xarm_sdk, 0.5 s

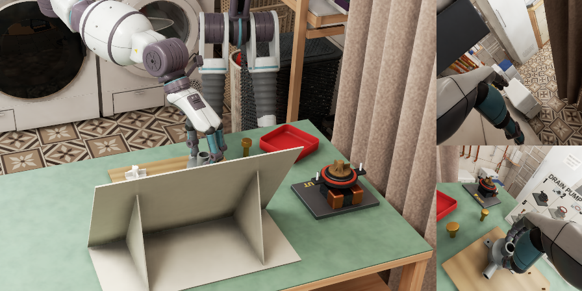R 772 -211 79, 0 0 -100, 83 56 0, 38, tips 21 29 153, 34 88 155, 9 87 154. L 572 776 199, 0 0 -100, -100 0 0, 119, tips 21 13 152, 30 -130 154, 6 -130 154. Camera 2231 -368 1035, -84 11 -53, 12 99 2
right.set_servo_cartesian([772.1, -211.5, 79.5, -179.9, 0.1, 124.0])
right.set_gripper_position(274)
right.move_thumb(21.1, 28.6, 152.6)
right.move_index(33.6, 87.8, 154.5)
right.move_middle(8.9, 87.2, 154.1)
left.set_servo_cartesian([572.2, 775.6, 198.9, 180.0, 0.0, -90.0])
left.set_gripper_position(850)
left.move_thumb(21.4, 13.5, 151.9)
left.move_index(30.0, -129.6, 153.6)
left.move_middle(5.8, -130.1, 154.5)

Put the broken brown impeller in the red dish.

right.set_servo_cartesian([771.7, -212.5, 114.3, -179.9, 0.1, 124.0])
right.move_thumb(21.1, 28.5, 152.6)
right.move_index(33.7, 86.9, 154.5)
right.move_middle(8.3, 87.0, 154.0)
left.set_servo_cartesian([572.2, 775.6, 199.0, 180.0, 0.0, -90.0])
